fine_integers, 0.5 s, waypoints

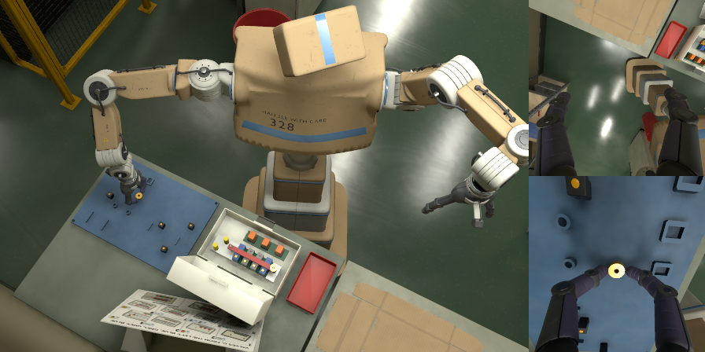R 184 -553 20, -1 1 -100, -93 36 1, 24, tips 0 -21 146, 0 20 147. L 378 373 517, 0 0 -100, 0 -100 0, 126, tips 0 75 146, 0 -74 147. Base. Camera 882 -37 1718, -43 -5 -90, -8 100 -1
18403,-55284,2003,17795,-25866,-120,2417,0,-2054,14632,0,2023,14716,37794,37250,51697,31413,3,-27,12610,0,7454,14603,0,-7407,14654,0,0,0

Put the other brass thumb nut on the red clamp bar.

18408,-55384,1533,17806,-25864,-8,262,0,-248,13965,0,-567,13625,37778,37238,51693,31405,1,-12,12610,0,7454,14603,0,-7407,14654,4,3,0
